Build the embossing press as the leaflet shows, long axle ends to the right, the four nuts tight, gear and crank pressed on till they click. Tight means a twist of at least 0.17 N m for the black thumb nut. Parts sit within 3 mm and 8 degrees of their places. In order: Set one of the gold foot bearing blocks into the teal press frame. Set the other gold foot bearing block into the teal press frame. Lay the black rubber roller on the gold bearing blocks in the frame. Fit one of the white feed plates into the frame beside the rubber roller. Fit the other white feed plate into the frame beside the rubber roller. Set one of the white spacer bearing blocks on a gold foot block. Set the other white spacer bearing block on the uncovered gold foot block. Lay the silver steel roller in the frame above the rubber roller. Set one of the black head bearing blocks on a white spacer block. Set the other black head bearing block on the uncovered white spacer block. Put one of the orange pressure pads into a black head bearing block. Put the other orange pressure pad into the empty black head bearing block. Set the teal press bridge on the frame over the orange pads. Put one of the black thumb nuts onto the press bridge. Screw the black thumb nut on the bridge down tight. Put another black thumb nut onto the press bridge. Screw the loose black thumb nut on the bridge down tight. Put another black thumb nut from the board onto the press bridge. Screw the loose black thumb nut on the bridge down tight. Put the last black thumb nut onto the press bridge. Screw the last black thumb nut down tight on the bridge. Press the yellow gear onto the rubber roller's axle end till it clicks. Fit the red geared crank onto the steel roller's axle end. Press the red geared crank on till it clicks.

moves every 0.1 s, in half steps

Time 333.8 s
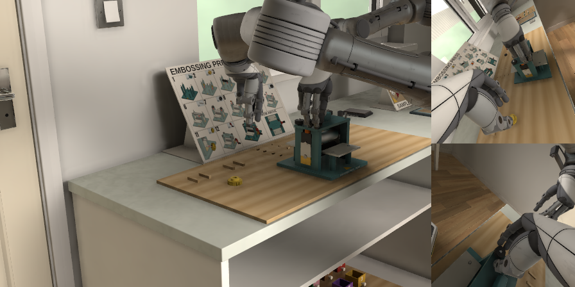C517 R560594597500600500443501418029t515529634i525573636m507573635r489545567e649530655 L516582567501600501474501403029t515472634i525427636m507427635r489456572e526525458

R502498496499394498500e417576470
R502500499499392498500r500499502
R502500499501392497500e407540436
R503500498503392498500t500501500i500498500m500499500
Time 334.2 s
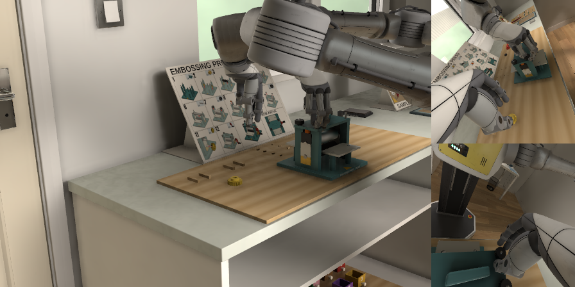C517 R560594596499600499518499402029t515529634i525573636m507573635r489544571e632543647 L516582566501600501474501403029t515472634i525427636m507427635r489456572e526525458

R503498498503406498500t501505500i500495500m500496500e424510429
R503498498503424498500i500494500m500495500
R504498500503452498500t501505500i500494500m500495500
R504498500503480498500t500501500i500499500m499500500
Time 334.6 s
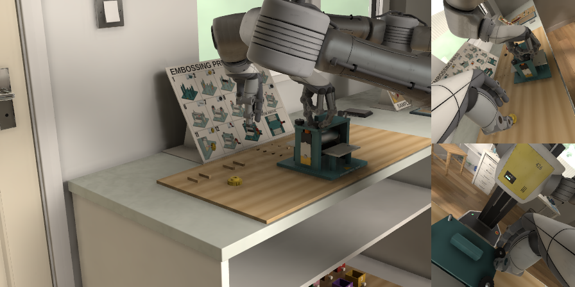C517 R560594596500600499575500434020t515531635i525567636m507568635r489543571e621545636 L516582566502600501474501403029t515472634i525427636m507427635r489456572e526525458

Rt501508498i500497499m500498499r500500499
Rt501515495i499494497m500495497r500500497
R503498501502520499500t502519494i499492497m500493497
R504498500500546500500t502519494r500500497e522496526
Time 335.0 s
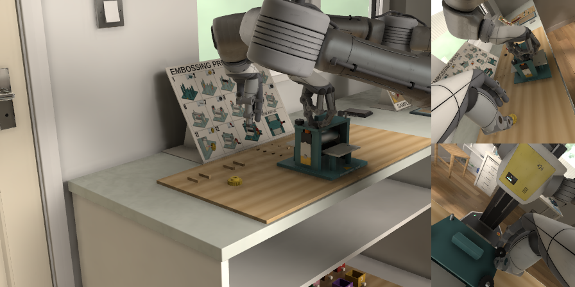C517 R560594596501600500572500431017t516534634i525566635m507567634r489543569e621545636 L516582567502600501474501404029t515472634i525427636m507427635r489456572e526525458

R504498500501572502500t502520493i499492497m499493497r500500497
R504496500501592502500t502521493i498491497r500500497e562488559
R504496500500604500500t502521493m499492497r500500497
R504496500498606501500t502522493m500492497r500501497e584474560
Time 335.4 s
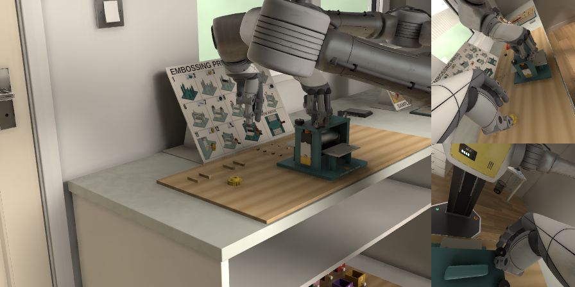C517 R560594596501600501516501401016t516534634i525565635m506566634r489543566e634542648 L516582567502600501474501404029t515472634i525427636m507427635r489456572e526525458

R503496501498606501500t502521493r500501497
R503498501499606503500t502521493r500501497e579436532
R503498501499598503500t501519493m500493497
R501498502499584503500t501518494i499491497m500493498r500501498e544412493
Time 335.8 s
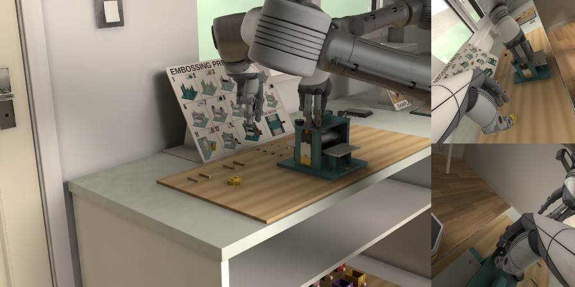C517 R560594596502600501443502418015t516535634i525566635m507566634r489544562e650528655 L516582566501600501474501403029t515472634i525427636m507427635r489456572e526525458

R501498502499576503500t501518494e527394470
R504496502499570503500t501518494m500494498r500502499e517416469
R504498500499566503500t501517495i498492498e514486501
R504498500499568503500t500515495e503550526
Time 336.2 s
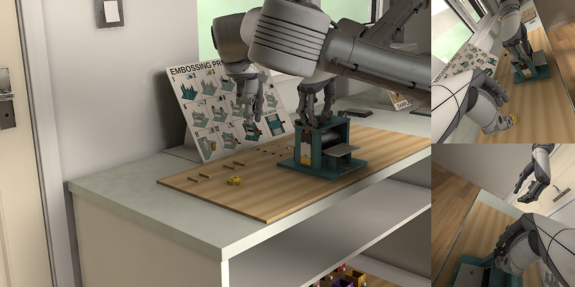C517 R560594596502600500409501459015t516535634i526565635m507566634r489546561e654514651 L516582566502600501474501403029t515472634i525427636m507427635r489456572e526525458

R503498501499580503500t500515496i498493498e487560521
R501498502501594502500t500514496m500495498
R500498500501590502500t500513496
R500498500501576502500t500512496
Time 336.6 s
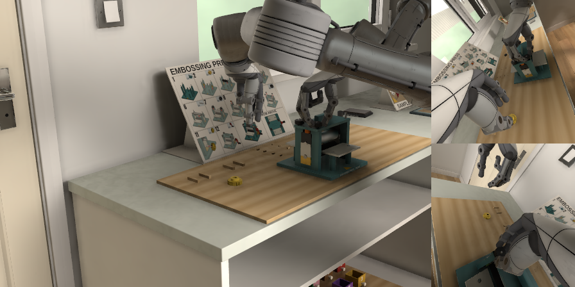C517 R560594596500600499402500522016t516534634i526566635m507566634r489547560e649521651 L516582566501600501474501403029t515472634i525427636m507427635r489456572e526525458

R502498499500548500500t500513496i499494498m500496498
R502498499502520499500t500513496
Rt500514496
Rt500514496
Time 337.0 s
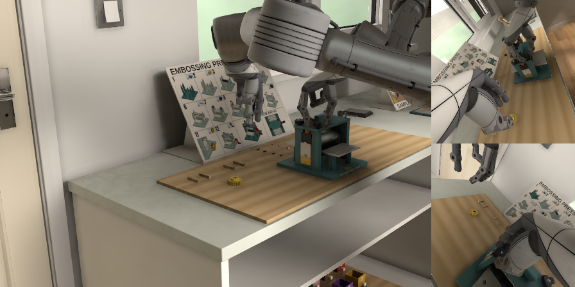C517 R560594597500600499409500542016t516534634i526565635m507566634r489547560e644520648 L516582567502600501474501404029t515472634i525427636m507427635r489456572e526525458

Rt500513496
R503496501500504500500t500506498i499498499m500498499
R503496501500508500500t500499500i500501500m500501500
R503496501500490500500e506498503
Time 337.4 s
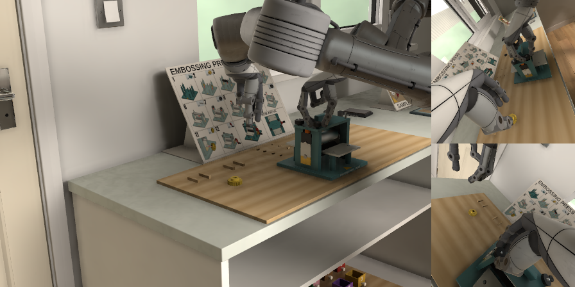C517 R560594597500600499410500544017t516533634i526566635m507567634r489547560e644520648 L516582567501600501474501403029t515472634i525427636m507427635r489456572e526525458

R502494499500458500500t500499500i500501500m500501500e527504519
R502494499500428500500i500501500m500501500
R503496501500406500500t500499500i500502500m500502500
R504498502498406501500t500497500i500504500m500504500e539488515
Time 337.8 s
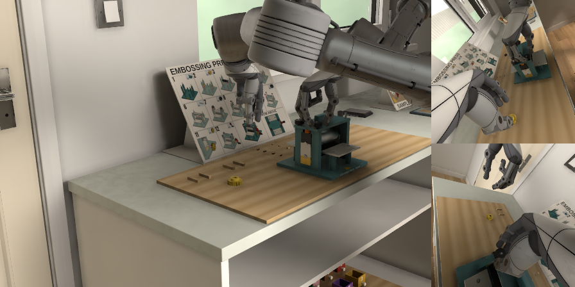C517 R559593596501600500400501497021t515531634i526567635m507569634r489547560e651521653 L516582567501600501474501403029t515472634i525427636m507427635r489456572e526525458

R504498502497418499500t499496500m500502500
R501494502498426501500t500498500
R500496500498428501500i500502500m500501500r500498505e494530510
R502496499498426501500m500501501r500499506e482594529
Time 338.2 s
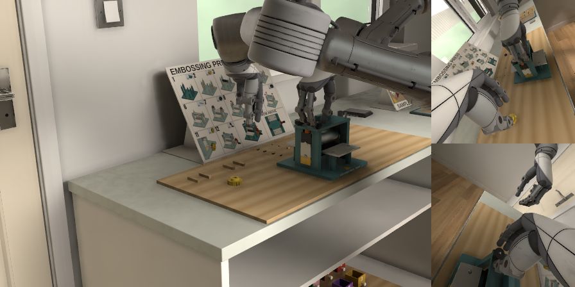C517 R559593596501600501418501442027t515528634i526571635m507571634r489546561e654519653 L516582566501600501474501403029t515472634i525427636m507427635r489456572e526525458

R505500501497422499500i500502500m500502501r500499506e470620527
R505500501499410498500r500499505
R503498498499400498500r500498505
R501498495499394498500
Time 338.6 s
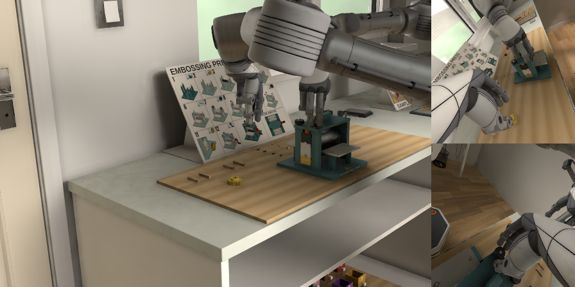C517 R560593596500600501471501404028t515528634i526573635m507573635r489544569e645540655 L516582567501600501474501403029t515472634i525427636m507427635r489456572e526525458

R502500496499390498500e407544443
R503500498501390497500e406520430
R504500500501394497500t500502500m500499500e412504424
R503500498503408498500t501505500i500496500m500495500
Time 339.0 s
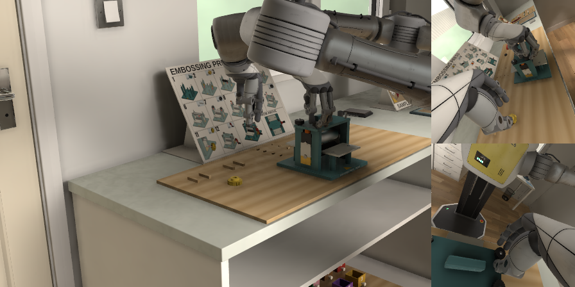C517 R560593596499600499550500413028t515529634i526573635m507573635r489543571e627546643 L516582567501600501474501403029t515472634i525427636m507427635r489456572e526525458

R503498498503428498500e444488440
R503498498503458498500t501504500m500495500e467478459
Rt500499500i499496500m500496500
Rt500501499i499500500m500499499e492494491
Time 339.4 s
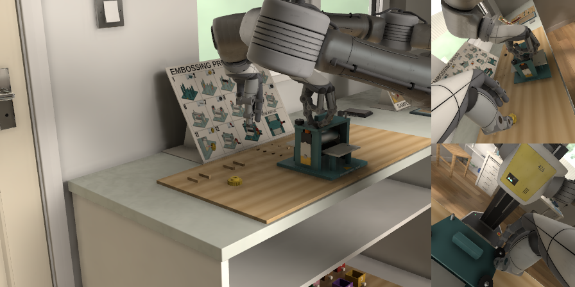C517 R560593596500600500576500435020t515532634i526568635m507567636r489543571e620543635 L516582566502600501474501403029t515472634i525427636m507427635r489456572e526525458

R504498500502502499500t501509497i499497499m500497498r500500499
R503498501500524500500t501512497i499497499m500496498r500500497
R504500502500550500500t501512497i500496499m500495498
R505498501500576500500t501515496i499494499m499494498r500500497
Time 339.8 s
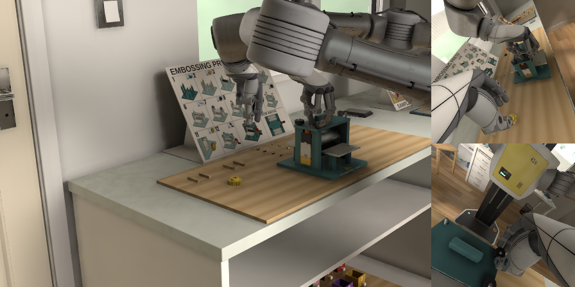C517 R560594596500600501563501422017t516534634i525568635m507566635r489543569e623542639 L515582566502600501474501403029t515472634i525427636m507427635r489456572e526525458

R505498501500596500500t501517495i499493498m499492497r500500497
R505498501498606501500t501519494i499492497m499492497r500500497e580482565
R504498502498606501500t501520493i499491496m500491496r500500497
R503498501499606503500t502522492i499489496m500490496r500501497e584450544
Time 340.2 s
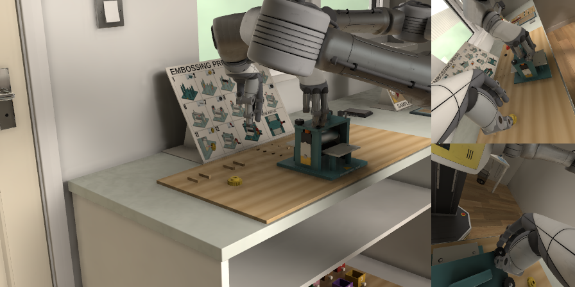C517 R560594596502600502493502400015t516535634i526567635m506565634r489543565e639538651 L516582567502600501474501404029t515472634i525427636m507427635r489456572e526525458

R503498501498606504500t501522492i498489497r500501497
R504496500498594504500t501522492r500501497e560418507
R504498500499580503500t501521493r500501498
R502498499499574503500t501520493m500491496
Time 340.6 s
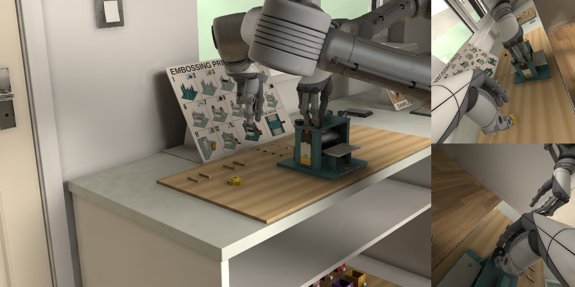C517 R560594596502600501435502424015t516535634i525567635m507565634r489545562e652520653 L516582567501600501474501403029t515472634i525427636m507427635r489456572e526525458

R503496501499570503500t501519494i499490497m500492497r500502499
R506498499499564503500t501518494i499492497m500494497e508476490
R505498497498564501500t500516495i499493498m499494498e504530519
R503498498498576501500t500515496
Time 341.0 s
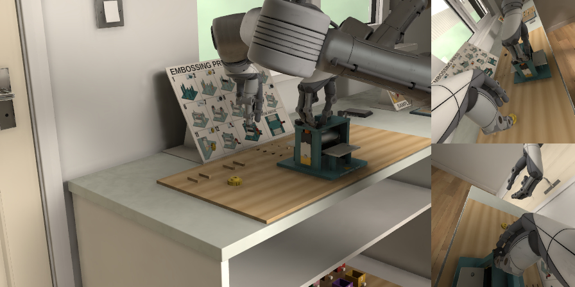C517 R560594596502600500404501472015t516535634i526567635m507565635r489547560e654513651 L516582567502600501474501403029t515472634i525427636m507427635r489456572e526525458

R502498499501592502500t500515496
R501498497501590502500t500514496m500494498
R502498499501576502500t500513496i499494498m500495498
R501498502501552502500t500506498i499498499m500498499
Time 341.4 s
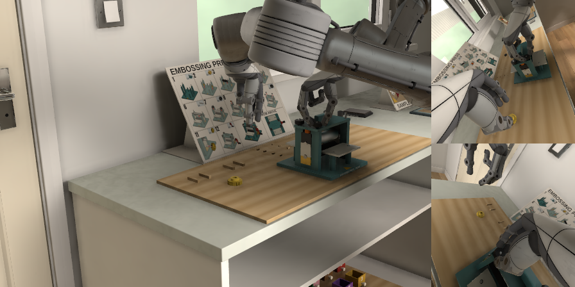C517 R560593597500600498406501534016t516534634i526567635m507565635r489547560e647515648 L516582566501600501474501404029t515472634i525427636m507427635r489456572e526525458

R500498500502528499500t500501500i500501500m500501500
R502498499502494499500t500501500e499498498
R503498501502458499500t500501499i500502500m500502500e525508520
R504500502500428500500t500501499i500502500
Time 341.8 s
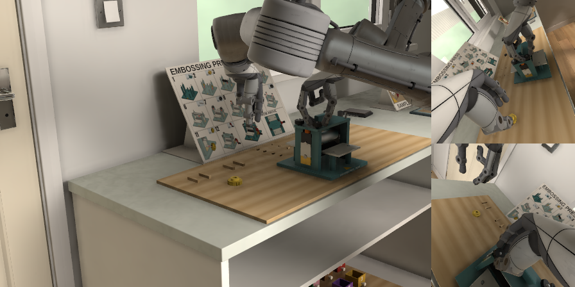C517 R559593597500600499407500537019t515532635i526568635m507566635r489547560e647515647 L516582566502600501474501404029t515472634i525427636m507427635r489456572e526525458

R504500502500406500500t500499499i500503500m500502500e547512533
R504498502500408500500t499496500i500504500m500505500e534484510
R503496501498422501500i500502500m500505500
R500496500498430501500m500504500r500499502
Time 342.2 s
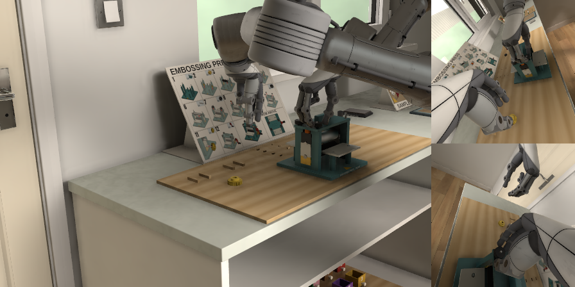C517 R560594596501600500405501468026t515529634i526572635m506571635r489547560e654513650 L516582567501600501474501403029t515472634i525427636m507427635r489456572e526525458

R499496503498432501500t500499500i500501500r500498505e494526510
R500496500498430501500r500497507e486590536
R504498500499426498500r500498507
R504498500499416498500r500499505
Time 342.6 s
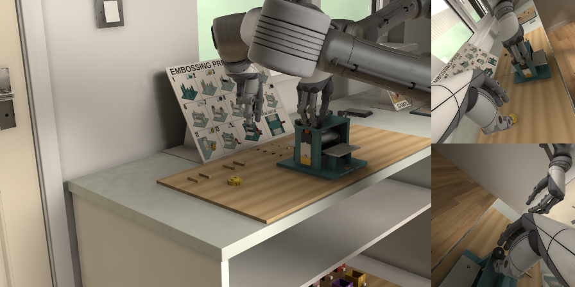C517 R559593597500600501435501424028t515528634i526573635m506573635r489544567e652525655 L516582567501600501474501403029t515472634i525427636m507427635r489456572e526525458

R504496495499404498500r500500504
R504498495499396498500e419578473
R503500498501392497500
R503500498501390497500e405540437
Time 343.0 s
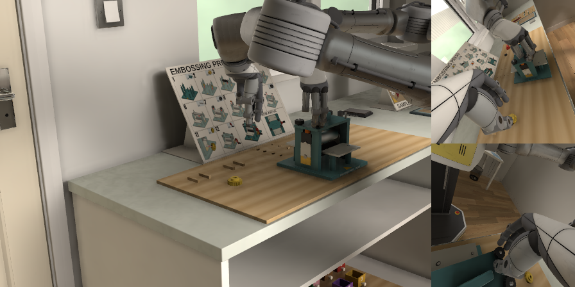C517 R560593596499600501505501400028t515528634i526573635m506573635r489544571e637541651 L516582566501600501474501403029t515472634i525427636m507427635r489456572e526525458

R505500497500392496500i500502500
R505498497501404497500t500503500i500498500m500497500e419514429
R505498497503420498500t501504500i500497500m500496500
R506496499503448498500i500494500m500496500
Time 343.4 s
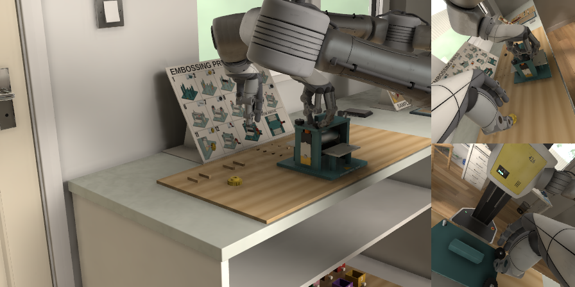C517 R560594596499600500569500428024t515530634i526572635m506570635r489544571e622545638 L516582566502600501474501403029t515472634i525427636m507427635r489456572e526525458

R504498500502478496500t501503500i500497500m500496500
Rt500499500i500497500m500496500
Ri500497500
Rt501512497i499496499m500496498r500500499
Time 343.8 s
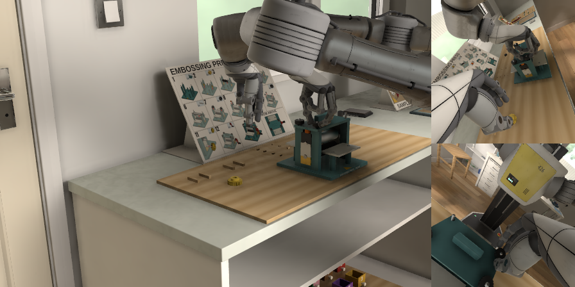C517 R561593596500600500576500435021t515531634i526568635m506567635r489544571e620545636 L516582567501600501474501404029t515472634i525427636m507427635r489456572e526525458

R503498498501516502500t502523492i499492497m500491495r500500497
R502500499501544502500t501518495i499495498m500493497e524494525
R504498500500570500500t501517495i499495499m500492497r500500497
R504496500500590500500t501519494i499493498m499490496r500500497
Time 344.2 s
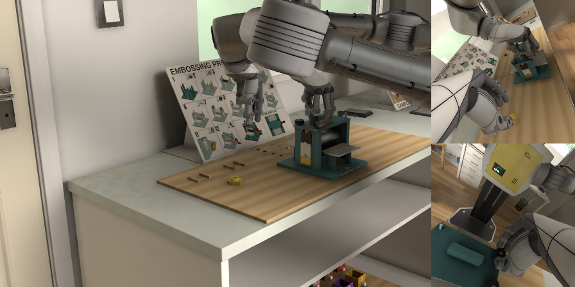C517 R560594596501600501553501415016t516534633i525565634m507567635r489544568e625544641 L516582567502600501474501404029t515472634i525427636m507427635r489456572e526525458

R502498499498602501500t502522492i499492497m499489495r500500497e577488564
R502498499499606503500t502524492i499491497m499488495r500500497
R503498501499606503500t502525491i498490497m500487495r500501497e582460549
R503498501499606503500t502524492r500501497e577438533
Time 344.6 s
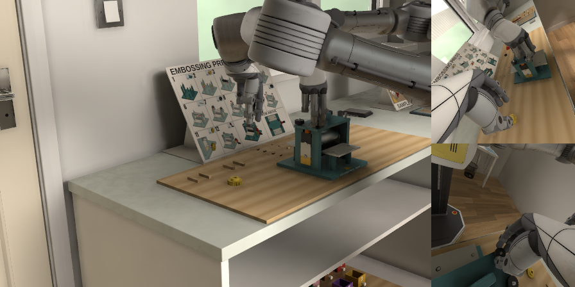C517 R560594596502600502478502402015t516534633i526565634m507566635r489544564e642537653 L516582567502600501474501404029t515472634i525427636m507427635r489456572e526525458

R502498499498598504500t502523492m500488495r500501497
R502498499498586504500t501521493i498491497e547408493
R503498501499578503500t501518494i498494498m499491496r500501498e526392469
R503498501499572503500t501517495m499492497
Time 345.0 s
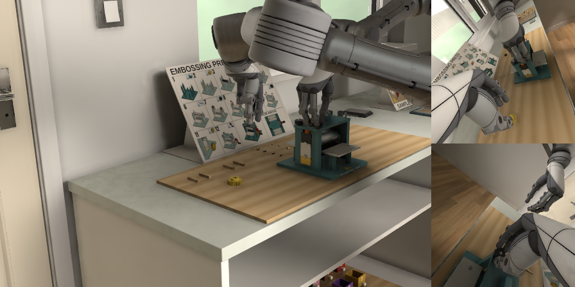C517 R560594596502600501422502438015t516534634i526565635m507566635r489545561e652517652 L516582567502600501474501403029t515472634i525427636m507427635r489456572e526525458

R504498500498568501500t501515495i499495498r500502499e509476492
R504500500498568501500t500515496e501534518
R504500500501580502500t500514496
R504500500501594502500t500515495
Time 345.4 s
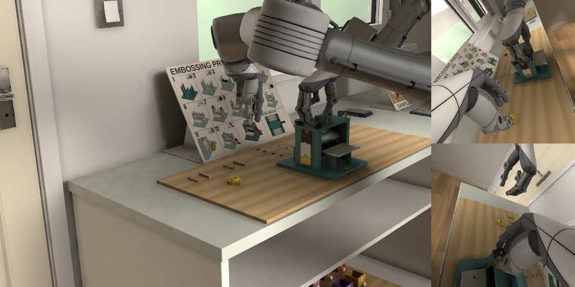C517 R560594596502600499401502488015t516535634i526566635m507567635r489547560e653516652 L516582567502600500474501403029t515472634i525427636m507427635r489456572e525525458

R503498498501590502500t500514496i498493498
R502498499501576502500t500512496i498494498
R502498499501552502500t500505498i499497499m500496498
R502498499502528499500t500501500i501500500m500501500
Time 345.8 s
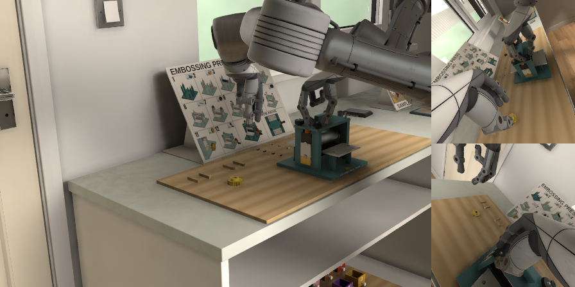C517 R560593596500600499409500542016t516534634i525566635m507567635r489547560e645516647 L516582566502600501474501404029t515472634i525427636m507427635r489456572e526525458

R503498501502494499500t500501500i501501500
R503498501500458500500t500501500i500502500m500501500e527510522
R504498502500428500500t500500499m500501500
R504498502500406500500t500499500i500503500m500502500
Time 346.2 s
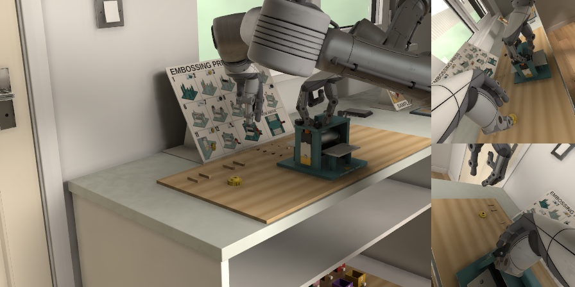C517 R560593596501600499401501517019t516533634i526567635m507569635r489547560e649517650 L516582566501600501474501404029t515472634i525427636m507427635r489456572e526525458

R503498501500406500500t500497500i500504500m500504500e536488514
R503498501498418501500m500503500
R503496501498428501500r500499501
R501498502498430501500m500501500r500498505e493518504
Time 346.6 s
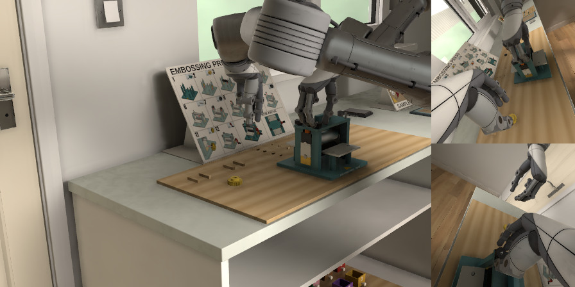C517 R560594596501600500408501461025t515530634i526571635m507572635r489547560e654513651 L516582567501600501474501403029t515472634i525427636m507427635r489456572e526525458

R500498500500430500500t500499500i500501501r500497507e485584530
R503498501499426498500r500497507e475622536
R504498502499416498500r500499506
R504498500499402498500t500499500
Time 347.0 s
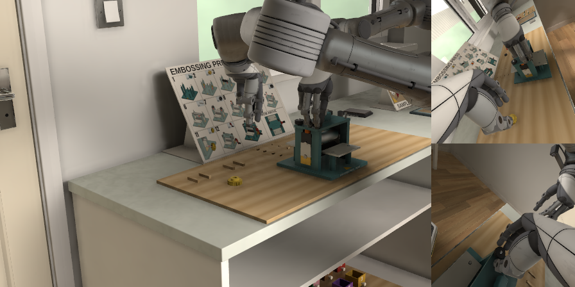C517 R560594596501600501442501419027t515529634i526572636m507573635r489543568e649533656 L516582567501600501474501403029t515472634i525427636m507427635r489456572e526525458

R502498496499394498500
R502498496499390498500r500500501e408554450
R503500498501390497500
R503500498501392497500i500499500m500499500e410510425
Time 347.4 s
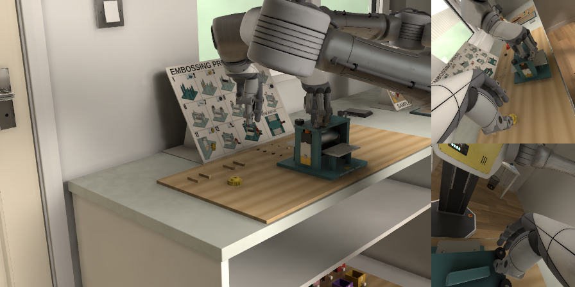C517 R560594596499600501527501404028t515529634i526572636m507573635r489544571e632545648 L516582567501600501474501403029t515472634i525427636m507427635r489456572e526525458

R503500498501406497500t500503501i500495500m500496500
R503496498502424496500t501504501i500494500m500495500e440496438
R503496498502452496500i500494500m500495500
R503496498502480499500t500503500i499499500m500499500
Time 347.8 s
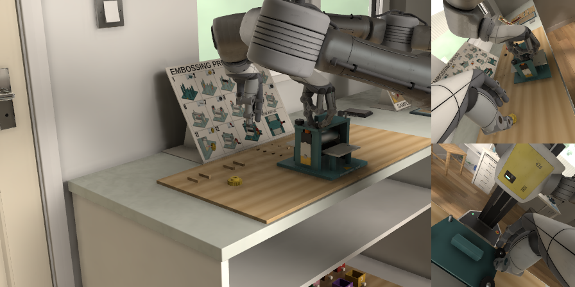C517 R560594596499600500573500431021t515531635i526568636m507569635r489543571e621544636 L516582566501600501474501404029t515472634i525427636m507427635r489456572e526525458

Rt501508498i499496499m500497499r500500499
R503500501t501513496i499493498m500495498r500500497
R502500499502518499500t501512497i499494498
R503498498502544499500t501511497i499493498m500495498r500500497
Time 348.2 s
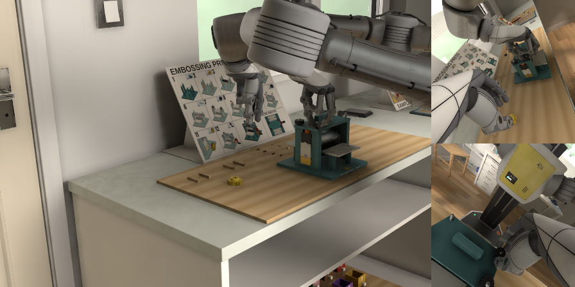C517 R560594596500600501572501431017t516534634i526566636m507566635r489544569e621545637 L516582567502600501474501404029t515472634i525427636m507427635r489456572e526525458

R504496500500572500500t501510497r500500497e545494545
R505496501498594501500t501511497r500500497
R505498501498602501500t501512497r500500497e577484564
R503498501499606503500t501513497r500501497
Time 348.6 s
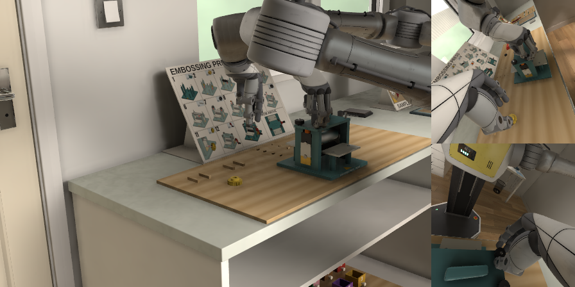C517 R560594596501600502516501401016t516533634i526566636m507566635r489544565e634542648 L516582567502600501474501403029t515472634i525427636m507427635r489456572e526525458

R503498501499606503500t501512497r500501497e584458548
R503498501499606503500t500511497r500501497
R503498501499596503500t500510497i499494498m500497499r500501498e563420512
R503498498498582504500t500509497r500501498e542406489
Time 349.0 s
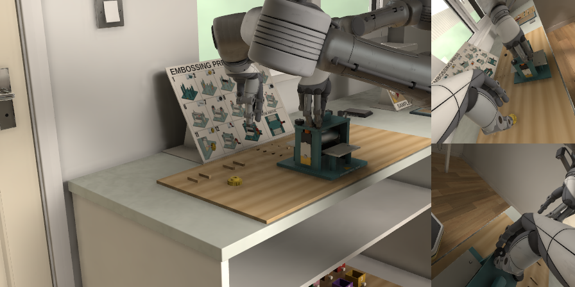C517 R560594596502600501442502418016t516533634i526566636m507566635r489545561e649528655 L516582566501600501474501403029t515472634i525427636m507427635r489456572e526525458

R503498501498574504500t500509497r500502499e527398470
R504498500499570503500t500510497m500498499e516422472
R506498499501568502500t501512497m500497499e510490501
R505498497501568502500t501514496i498493498m500496498e502552527
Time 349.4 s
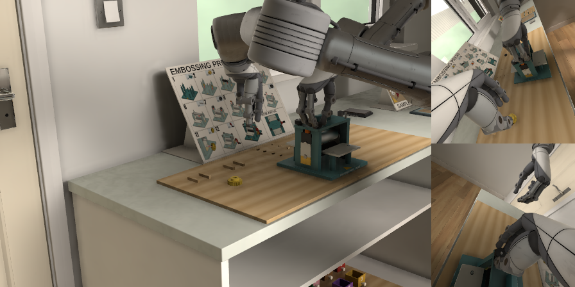C517 R560594596502600500409502460017t516533634i526566635m507566635r489547560e654514651 L516582566502600501474501403029t515472634i525427636m507427635r489456572e525525458

R504498500499580503500t501514496m500495498
R503498498501594502500t501513496i498492498
R502496496501590502500t500512497
R502496499501574502500t500511497
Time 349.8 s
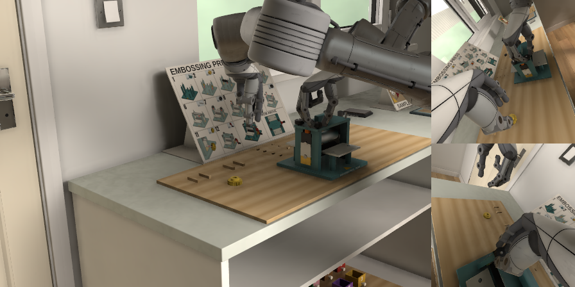C517 R560594596501600498403501523016t516534634i526566636m507566635r489547560e648520651 L516582566501600501474501404029t515472634i525427636m507427635r489456572e526525458

R502496499503550501500t500505499i499497499m500498499
R502496499504528500500t500501500i500501500m500501500
R502496499502494499500t500500499
R503496501502458499500i500501500m500501500
